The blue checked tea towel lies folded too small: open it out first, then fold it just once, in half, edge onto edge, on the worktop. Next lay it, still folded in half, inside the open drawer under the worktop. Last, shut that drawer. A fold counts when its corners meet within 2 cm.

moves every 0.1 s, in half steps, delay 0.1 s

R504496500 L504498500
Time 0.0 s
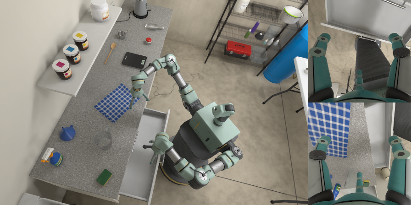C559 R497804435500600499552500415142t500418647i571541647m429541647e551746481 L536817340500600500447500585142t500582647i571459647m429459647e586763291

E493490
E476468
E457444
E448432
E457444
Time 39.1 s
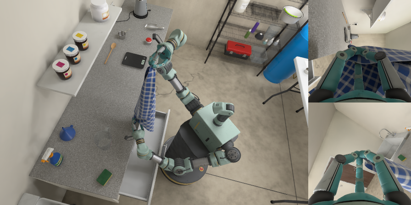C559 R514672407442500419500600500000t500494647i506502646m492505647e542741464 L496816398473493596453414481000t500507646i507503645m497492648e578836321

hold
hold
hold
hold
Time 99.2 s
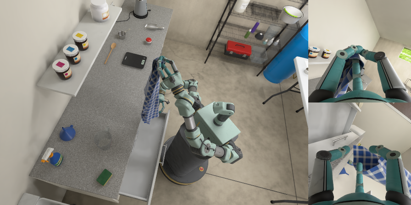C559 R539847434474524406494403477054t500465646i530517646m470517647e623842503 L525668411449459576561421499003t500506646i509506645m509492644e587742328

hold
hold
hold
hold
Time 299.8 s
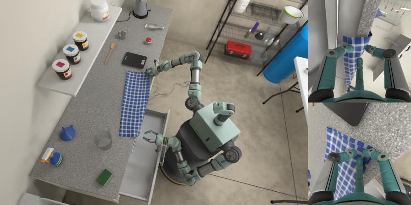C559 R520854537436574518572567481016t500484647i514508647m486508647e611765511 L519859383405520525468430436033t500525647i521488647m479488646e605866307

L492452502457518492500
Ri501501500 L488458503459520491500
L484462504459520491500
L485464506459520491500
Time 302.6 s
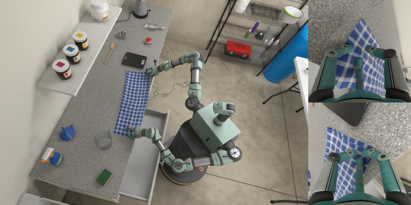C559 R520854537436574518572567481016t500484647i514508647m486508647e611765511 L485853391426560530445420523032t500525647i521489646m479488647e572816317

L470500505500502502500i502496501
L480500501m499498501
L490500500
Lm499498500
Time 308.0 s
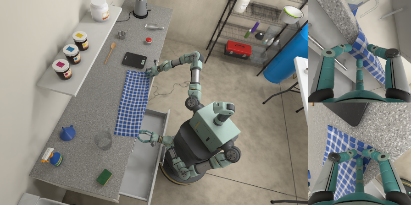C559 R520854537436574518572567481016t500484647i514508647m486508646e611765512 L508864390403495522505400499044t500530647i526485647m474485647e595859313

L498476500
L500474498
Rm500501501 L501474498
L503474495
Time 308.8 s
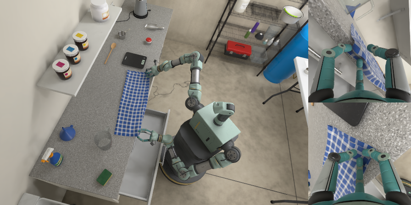C559 R520854537436574518572567481016t500484647i514508647m486508647e611765511 L507858390403495522505400499044t500530647i526485647m474485647e593856312

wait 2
Rm499501500 Lt500494500i495503500m505503500
L503498497
L505498497500500498500t500494500i495503500m505503500
Lt500494500i495503500m505503500
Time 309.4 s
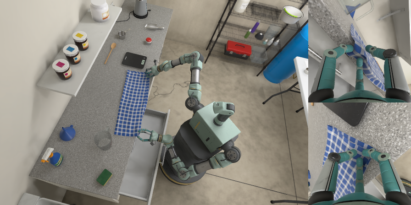C559 R520854537436574518572567481016t500484647i514508646m486508646e611765512 L507858389403495522505400499034t500524647i522487647m478487647e593856312

L505496497t500494500i495503500m505503500
L505496497500500498500t500494500i495503500m505503500
Lt500494500i495503500m505503500
Lt500494500i495503500m505503500
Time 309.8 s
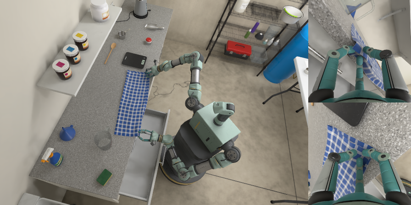C559 R520854537436574518572567481016t500484647i514508646m486508646e611765512 L507858389403497522503400499021t500517647i517490647m483490647e593856312

L501498498500500498500t500494500i495503500m505503500
Lt500494499i495504499m506503499
L501498498500500498500t500494499i495504499m506503499
L501496498500500498500t500494500i495503500m505503500
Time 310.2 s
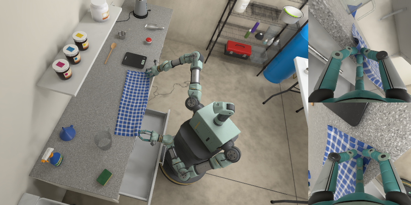C559 R520854537436574518572567481016t500484647i514508646m486508646e611765512 L507858389403498522502400499006t500509647i511494647m490494647e593856311

Li495503500m505503500
L501496498500500498500t500494499i494504499m505504499
Ri500501501m500501501 L501498498500500498500t500492499i493505499m507504499
Lt500497498i497503498m508505498
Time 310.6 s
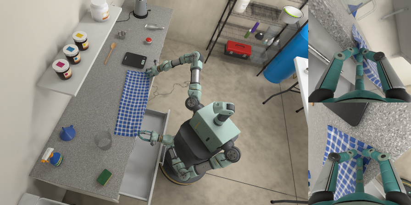C559 R520854537436574518572567481016t500484647i514508646m486508646e611765512 L507858388403499522501400500004t500508648i509494649m491495649e593855311

L503498497500500498500t500485492i483511489m517510489
Lt500473483i470519476m530518476
Lt500466476i462523464m538522463
L502496500t500466476
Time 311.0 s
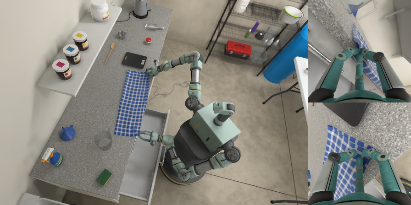C559 R520854537436574518572567481016t500484647i514508647m486508647e611765511 L507858388403500522500400500001t500507649i508494648m493495649e593855311

Rm499501500 L498486500499500496500m537522464
Ri501501500 L496476499498500490500
L494468499497500486500
L494468499496500484500
L494466501496500484500
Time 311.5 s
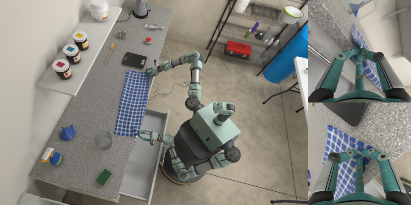C559 R520854537436574518572567481016t500484647i514508647m486508647e611765512 L506856388403504522496400501001t500507648i508494648m493495649e591853310

L494468501496500484500
L498476500
Ri500501500
L501494498
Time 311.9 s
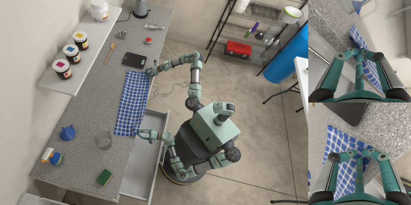C559 R520854537436574518572567481016t500484647i514508647m486508647e611765512 L505851388403513522487401503001t500507648i508494648m493495649e588848310

hold
Ri501501500
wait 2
L500490500500500498500
L499478502
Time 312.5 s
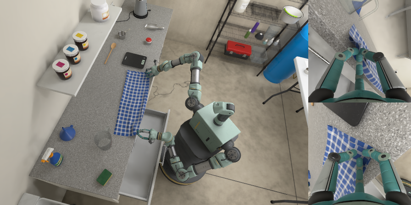C559 R520854537436574518572567481016t500484647i514508646m486508647e611765511 L505851388404514522487401503001t500507648i508494648m493495649e588848310

L495468503499500496500e481474505
L493464506
L493464504499500496500
Rm500501501 L493464504499500496500
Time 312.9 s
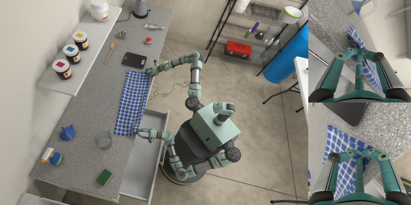C559 R520854537436574518572567481016t500484647i514508646m486508647e611765511 L504847389404516522485401504001t500507648i508494648m493495649e585845310

L495472503
Ri501500501
Rm500501500
hold
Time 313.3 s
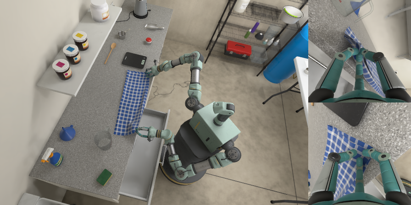C559 R520854537436574518572567481016t500484647i514508646m486508647e611765511 L502843389404517522483402504001t500507648i508494648m493495649e583842311

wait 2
Ri500501500 L504498499
L506500499
L514512497501500506500
L521524493502500510500
L529536491503500514500
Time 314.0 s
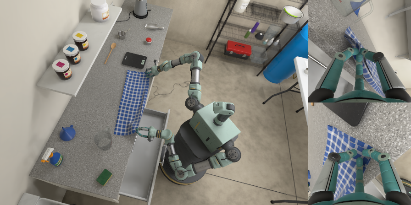C559 R520854537436574518572567481016t500484647i514508647m486508647e611765511 L503844389404516522484401504001t500507648i508494648m493495649e583842311

L531540491504500516500
L530540495504500516500
L524538496504500516500
L516534496503500514500
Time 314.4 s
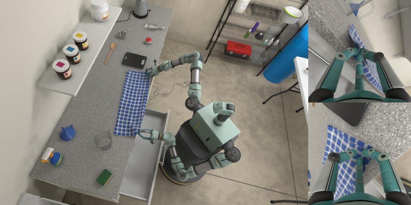C559 R520854537436574518572567481016t500484647i514508647m486508647e611765511 L507851388403508523493400502001t500507648i508494648m493495649e589849309

L512534497503500514500
L510534498503500514500
L510532500503500514500
L508522500
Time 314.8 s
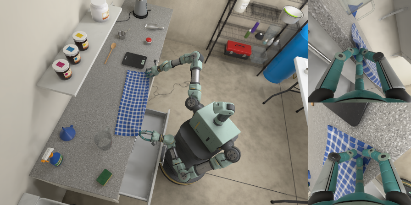C559 R520854537436574518572567481016t500484647i514508647m486508647e611765511 L509857388403500523500400500001t500507648i508494648m493495649e593855309

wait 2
Ri500501501
hold
Rm500502500
L502496500500500502500t500471480i467521470m533520469
Ri500501500 L502498500501500504500t500489490i484511485m516510485
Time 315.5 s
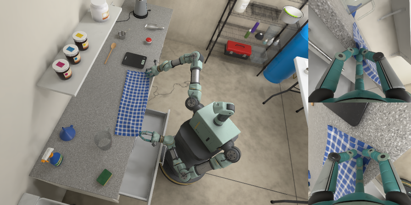C559 R520854537436574518572567481016t500484647i514508647m486508647e611765511 L510859388403497523503400499001t500507648i508494648m493495649e595857310

L502500500t500511497i506498496m493497496
L502502500t500518499i515493499m485492499
L500504502t500520500i517492500m483490500
L499508502t500511501i513493502m487493502
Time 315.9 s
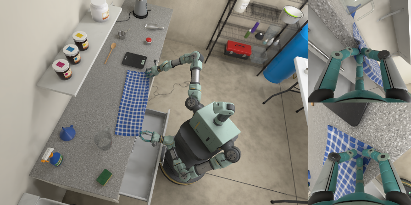C559 R520854537436574518572567481016t500484647i514508647m486508646e611765511 L510859388403495523505400499013t500516646i512493645m488493645e595858310

Rm500501500 L499512502t500503500i504498500m495498500
L499516502
Ri501501500 L500520502t500499500i499500500m501500500
L504520501
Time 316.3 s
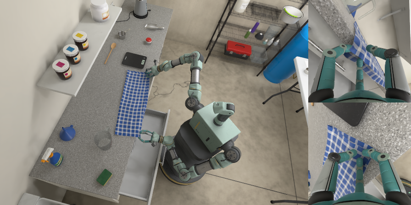C559 R520854537436574518572567481016t500484647i514508647m486508646e611765511 L509861388403495523505400499038t500527646i523487646m477487646e595858311

L508520500
L514518499
L516514498
L518510498
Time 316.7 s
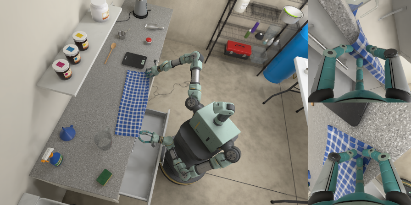C559 R520854537436574518572567481016t500484647i514508647m486508646e611765511 L510865389403495523505400499037t500526646i523487646m477487646e597860312

Ri500501500 L514506497
L510502498
Rm499501501
hold
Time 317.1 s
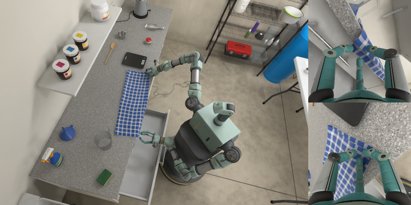C559 R520854537436574518572567481016t500484647i514508646m486508646e611765511 L512867388403495523505400499037t500526646i523487646m477487646e598861311

hold
L492492500
L481488498
L479478497
L483474498
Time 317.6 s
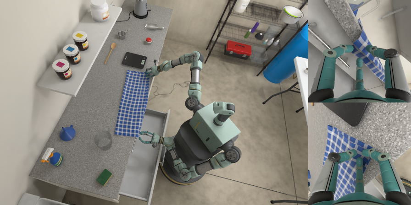C559 R520854537436574518572567481016t500484647i514508646m486508647e611765511 L510866388403495523505400499037t500526646i523487646m477487646e598861312

Rm500501500 L493468497e483480496
L498468500
L502466500
L500466500
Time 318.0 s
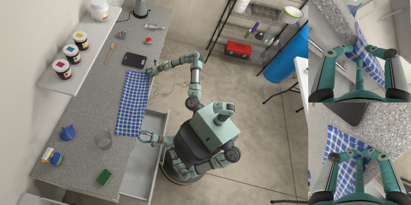C559 R520854537436574518572567481016t500484647i514508646m486508647e611765511 L508862388403495523505400499037t500526646i523487646m477487646e595858311

L496470501
L492474502
L492482502
Ri501500501
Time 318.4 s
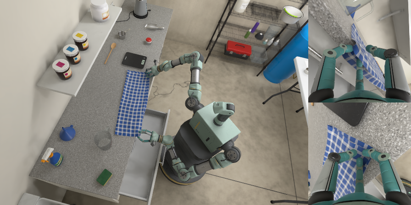C559 R520854537436574518572567481016t500484647i514508646m486508646e611765512 L507857388403495523505400499037t500526646i523487646m477487646e594856311

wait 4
Ri500501500
hold
L502498500t500496500i497502500m504502500
L501502498
L501504496t500495500i496502500m504503500
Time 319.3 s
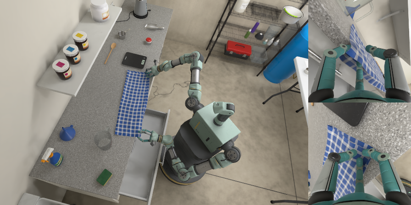C559 R520854537436574518572567481016t500484647i514508647m486508646e611765512 L506857388403495523505400499033t500524646i521487646m479488646e593855311

L501504496t500496500i496502500m504503500
Rm500501501 L501502496t500496500i496502500m504503500
L501502498t500496500i496502500m504502500
L501502498t500496500i496503500m504502500
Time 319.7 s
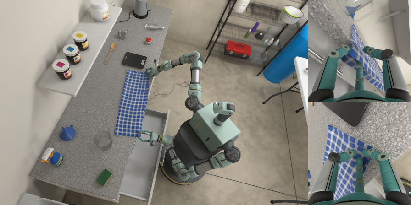C559 R520854537436574518572567481016t500484647i514508647m486508647e611765512 L506858388403495523505400499022t500519646i517490646m484491647e593855311

L501502498t500496500i496503500m504502500
Ri500501500 L499502496t500496500i496503500m504502500
Rm499501500 L499502496t500496500i496502500m504503500
Lt500496500i496502500m504503500
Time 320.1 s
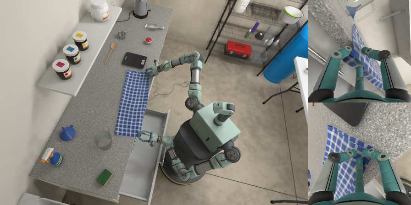C559 R520854537436574518572567481016t500484647i514508647m486508647e611765511 L506859387403495523505400499012t500514646i513493647m488493647e593856311

L501500498t500496500i496502500m505503500
Lt500495500i496503500m505502500
Lt500495500i496503500m505503500
Lt500494500i495503500m506504499
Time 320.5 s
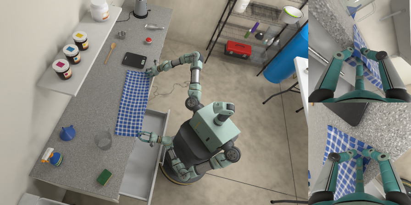C559 R520854537436574518572567481016t500484647i514508647m486508647e611765511 L506859387403495523505400499004t500510647i508495647m492495648e593856310

Ri501502500 Lt500495499i495504499m507505498
L500490500500500498500t500498498i494504499m507505498
L497474503498502490500t500496498i496503498m505504497
Ri500501500 L491456504494504483500t500485493i486509491m516510490
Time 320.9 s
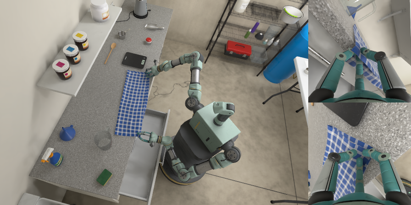C559 R520854537436574518572567481016t500484647i514508646m486508647e611765511 L505859387403496523504400499001t500511648i506495648m494496649e593856310

L489446507493506477500t500475486i475516479m527516477
L492450508494506477500t500468478i466521466m536522464
L497466507496504484500t500469478
Ri500501501 L501482504
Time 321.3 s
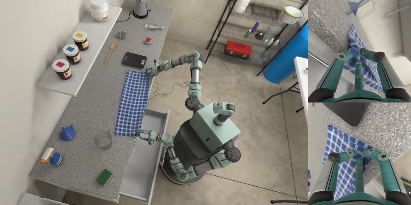C559 R520854537436574518572567481016t500484647i514508646m486508647e611765512 L504851389404507526494400502000t500509648i504496647m495496648e588848308

Rm500501500 L504496499500498500500i468520468
L502494501m535520466
hold
hold
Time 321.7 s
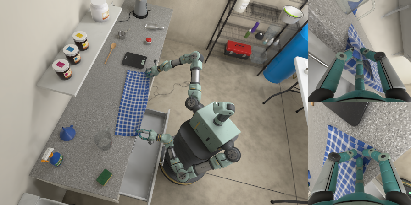C559 R520854537436574518572567481016t500484647i514508647m486508647e611765511 L504851389404506526495400502000t500509648i505498646m495498647e588848308

hold
Li468518469
Ri500499500m500499500 L498496499
Ri501500500
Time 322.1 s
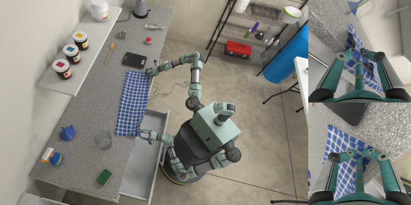C559 R520854537436574518572567481016t500484647i514508647m486508647e611765512 L504851388403507525493400502000t500507647i504497646m494496648e588848308

R502498500i501500500
Ri500501500m500501500 Lm537522464
L506494501
L504496501500500500500
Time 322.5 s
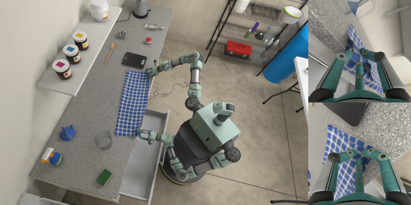C559 R520854537436574518572567481016t500484647i514508646m486507646e611765511 L504852388404507526493400502000t500507647i503497645m494496648e588848308

hold
hold
L501496498
L503498497
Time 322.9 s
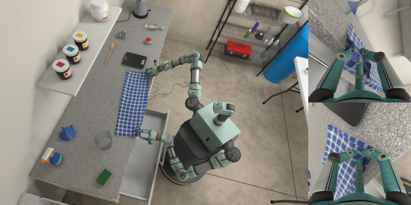C559 R520854537436574518572567481016t500484647i514508646m486508646e611765512 L504851389404507526493400502000t500507647i503497645m494496648e588848309

hold
hold
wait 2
L498494500498502490500
L492492502495504479500
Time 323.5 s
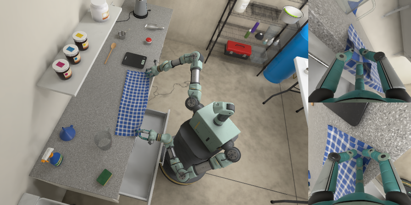C559 R520854537436574518572567481016t500484647i514508646m486508646e611765512 L504852388404507526493400502000t500507647i503497645m494496648e588848308

L488488503491506471500
L488490503490506467500
L488492503490506467500i470519470
L489492505490506465500
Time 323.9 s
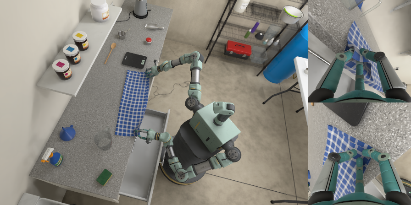C559 R520854537436574518572567481016t500484647i514508646m486508646e611765512 L502851389407523528478403507000t500507647i503497645m494496648e584841307

L488496503490506467500
L488502503490506467500
L490512502491504471500
L493516504492504475500i470519471
